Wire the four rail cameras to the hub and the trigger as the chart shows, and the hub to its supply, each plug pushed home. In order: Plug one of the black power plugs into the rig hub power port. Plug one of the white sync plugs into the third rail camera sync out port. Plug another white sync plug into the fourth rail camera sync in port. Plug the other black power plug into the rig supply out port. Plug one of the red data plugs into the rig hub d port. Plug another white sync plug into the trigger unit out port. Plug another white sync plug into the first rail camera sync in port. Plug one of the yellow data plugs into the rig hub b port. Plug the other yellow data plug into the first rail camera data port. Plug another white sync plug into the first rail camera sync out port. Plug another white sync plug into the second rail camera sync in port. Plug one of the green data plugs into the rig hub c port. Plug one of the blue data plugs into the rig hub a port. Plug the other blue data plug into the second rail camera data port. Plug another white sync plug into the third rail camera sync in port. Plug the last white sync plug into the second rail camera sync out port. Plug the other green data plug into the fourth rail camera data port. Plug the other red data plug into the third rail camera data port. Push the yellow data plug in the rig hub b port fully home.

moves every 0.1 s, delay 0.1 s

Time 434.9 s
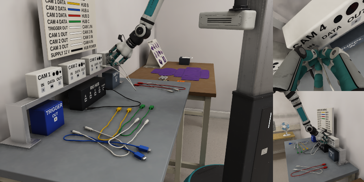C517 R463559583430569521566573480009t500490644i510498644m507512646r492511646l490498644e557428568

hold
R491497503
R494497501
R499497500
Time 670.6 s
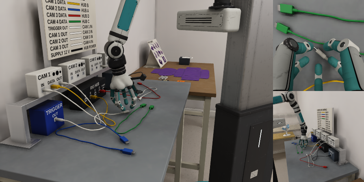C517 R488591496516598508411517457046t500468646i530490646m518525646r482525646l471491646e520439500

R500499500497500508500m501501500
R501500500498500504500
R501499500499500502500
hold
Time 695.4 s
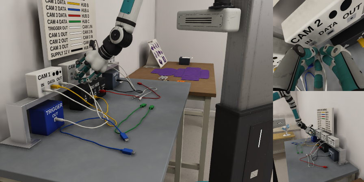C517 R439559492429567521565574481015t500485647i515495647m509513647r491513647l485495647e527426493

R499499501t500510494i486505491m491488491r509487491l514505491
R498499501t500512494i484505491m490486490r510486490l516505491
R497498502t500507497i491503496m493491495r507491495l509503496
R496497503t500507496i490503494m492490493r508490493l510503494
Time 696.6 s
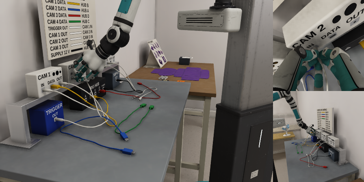C517 R437559493429568521565574481008t500490644i509499644m507510645r493511646l490499644e526427494

R490498505
R492498505
R496498503
R500499502t500506496i490501494m493489492r508489492l510501494
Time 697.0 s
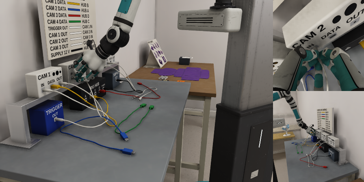C517 R437559493429568521565574481008t500490644i509500644m507511645r493511646l490499644e526427494

R501499501t500502499i497501498m497496498r503496498l504501498
R502498501t500500499i500501500m500501500r500501500l500501500
R503498501t500500499i501500500l500501500
R504498500i499500499
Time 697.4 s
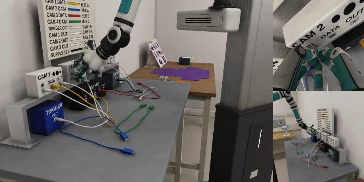C517 R437559493429567521564574481011t500489644i510499644m508512646r491512647l488499645e526426494

R505499500i500500499l501500499
R505499500t500498500i502500499m501501499r500501499l499500499
Rt500494501i506498501m503504500r497504499l494498499
Rt500489502i511495502m506507500r494509499l488495501
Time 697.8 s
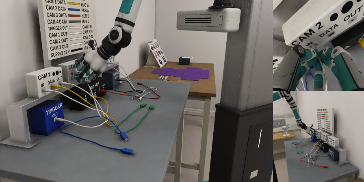C517 R438559492429567521564574481013t500488644i511499643m508513646r491513646l488498644e527426494

Rt500489502i511495503m506507501r493508500l488494502
Rt500492502i509495502r496505501
Rm503503501r498502501l497498502
R502498500t500498501l499499501
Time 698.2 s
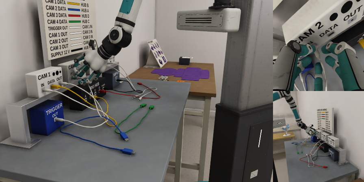C517 R438559492429567521564574481034t500476646i523493646m514520646r485521646l476493646e527426494

R504489500
R507479499500502499500t500498500i502499500m501502500r499501500l499499500
R514475497499510498500t500498500m501502500l498499500
R521478495499517497500t500499500i501500500m500501500r499500500l499500500
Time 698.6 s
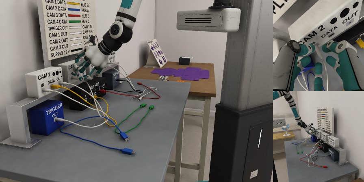C517 R440554492430568523564574479037t500474647i525492646m515521647r484522646l475492646e529422494

R525484494498522496500t500497500i502499500m502502500r498502500l497499500
R526489495497525496500r499502500
R527492495497526495500t500499500i501500500m501501500r500501500l499500500
R529491495497529495500t500498500i503499500m501502500r499502500l498499500
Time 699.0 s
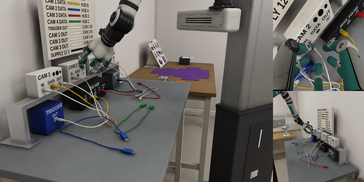C517 R451547490444572541557569456042t500471647i527491646m517523647r483523646l473491646e535416488

R531490495496533495500t500498500m501502500
R531490495495533495500
R529491496495529496500
R524493498496523497500
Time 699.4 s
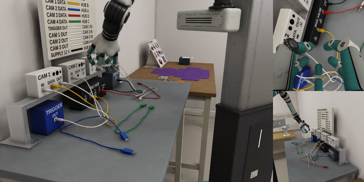C517 R464544488471578555535562430045t500469647i529490646m518525647r482525646l471490646e538415484

R516495500497516498500
R510497501498510499500
R506498501499507500500
R504498501
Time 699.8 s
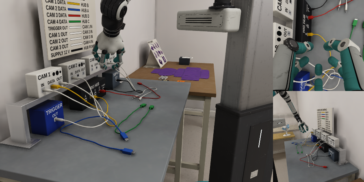C517 R470542487484581557520559422046t500469647i530490646m518525647r482525646l471490646e539414484

hold
hold
hold
B502497500
B510488500
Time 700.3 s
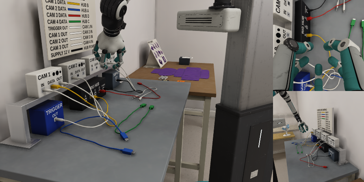C517 R471542487486581557519559421046t500469647i530490646m518525647r482525646l471490646e539414484

B520477501
R502498506499501500500 B527468501
B527467500
B521474500
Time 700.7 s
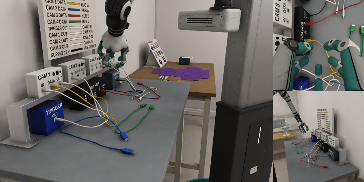C517 R475542497486581557519559421046t500469647i530490646m518525647r482525646l471490646e543413495

B511487500
hold
hold
hold
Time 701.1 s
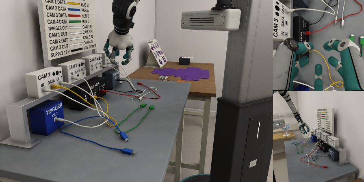C517 R479542507486581557518558421046t500469647i530490646m518525647r482525646l471490646e546414503

hold
hold
hold
hold
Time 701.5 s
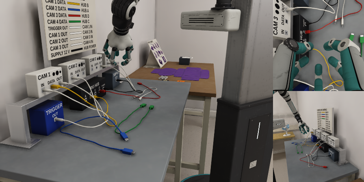C517 R479542506486581557518559421046t500469647i530490646m518525647r482525646l471490646e546414503

hold
hold
R513512505501512500500t500499500i501500500m501501500r499501500l499500500
R525526511502525500500t500498500l498500500
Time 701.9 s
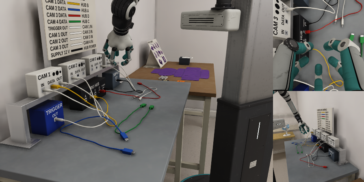C517 R478542506486581557518559421046t500469647i530490646m518525647r482525646l471490646e546414503

R536539515503534500500t500496500i504499500m502503500r497503500l496499500
R543545518504538500500t500499500i501500500m501501500r499501500l499500500
R544549518504537499500
R539549515503531499500
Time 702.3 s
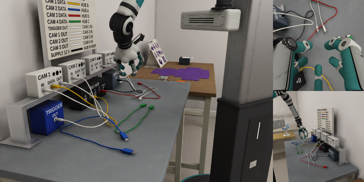C517 R493557511514578561482562424051t500466647i532490646m520527647r480527646l468490647e539426501

R527546512502521499500
R516542509501513499500t500498500i502499500m501501500r499501500l498499500
R508531506t500495500i504498500m502503500r497504500l495498500
R505520504499502500500
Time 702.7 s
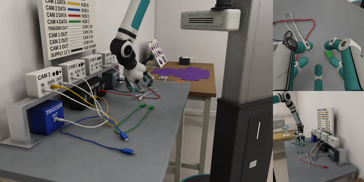C517 R506577516535575555459566437051t500467647i531490646m520527647r480527646l469490646e531442503

R503511503r498503500
R501506502
R501502501500500500500
R501500500
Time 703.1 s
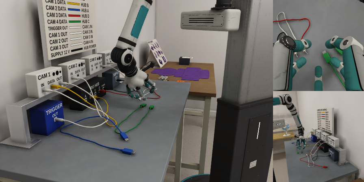C517 R507584518536576554457565437059t500462647i535488646m522530647r478530646l464488646e530447503

hold
hold
R503510501500498500500t500502500i499501500m499498500r501499500l501501500
R504521501500497500500t500501500i500501500m499499500l501500500
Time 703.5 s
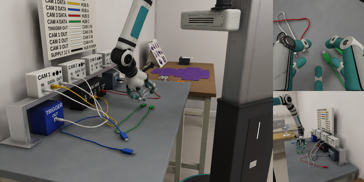C517 R507584517536576554458565437059t500462647i535488646m522530647r478530646l464488647e530447503

R503524501t500504499i495502499m496495498r503496499l506502499
R501520501500498501500t500502500i499500500m499499500r500499500l501500500
R500514501t500505500i497501500m498497500r502497500l503501500
R500508500i495501501m498497501r503496501l504501501
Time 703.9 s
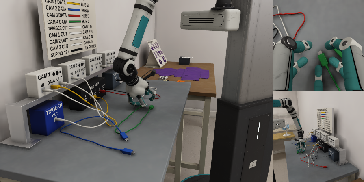C517 R508594518534575556460566436053t500466646i533490646m519527646r479528646l467489646e529455502

R499505499t500505500i492502500r505493500
R499506497t500506500i495501500m497496500r503497500l505502500
R499506497t500508500i495502500m497498501r504497501l507502500
R499505498i495502500m496499501r504498501l507502500
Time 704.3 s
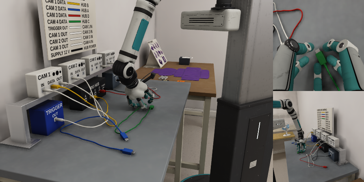C517 R507596517534576556460565436036t500472647i527491646m517518645r483519645l472491647e529458501

R499504499t500506500i492503500m495498502r506498502l508503500
R500504500t500505500i490503500m499505502r501505502l509503500
R502504501t500505500i495502500r500507501l506502499
R502504501t500505500i495502500l506502499
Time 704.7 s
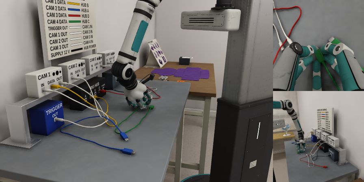C517 R506597516534576556459565436024t500480647i518494647m516512645r485513645l481494647e529460501

R502503501i498501500m498506502r502506502l502501500
R502501501t500502498i495502497m495502500r505502500l505502497
R501499501t500504497i492503495m492499498r508498499l508503495
R501497502i492502495m492498498r508498498
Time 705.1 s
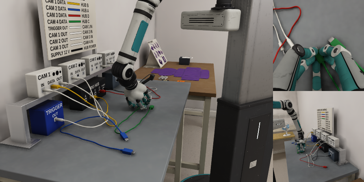C517 R506597516534576556459565436021t500484646i514496645m515512644r485513644l486496645e529460501

R502494502i495501497
R502492501
R501491500i498500499
R500491499
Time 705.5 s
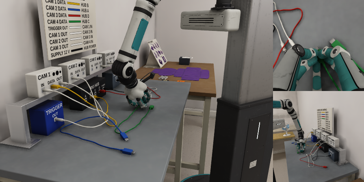C517 R506595516534576556460565436019t500487644i510497643m515512645r485512645l490497643e529458501

R501491500
R502491500
R501493500
R500496500
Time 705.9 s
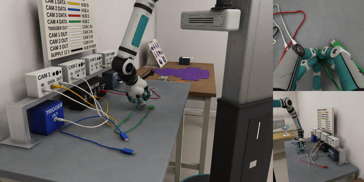C517 R506592516534576556460565436019t500487644i510497643m515512645r485512645l490497643e529455501

hold
R501499501
hold
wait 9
R495485503500491500500t500502499i496501498m491497496r508497496l504501498
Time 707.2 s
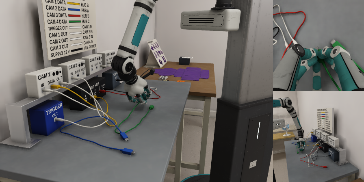C517 R506591516534576556460565436019t500487644i510497643m515512645r485512645l490497643e530454501

R488472505500482500500t500506496i490503494m488491492r512491492l510503494
R482470505501473500500t500509494i487504491m485488489r515488490l514504491
R480477506503468499500i488503492
R478485506504465499500
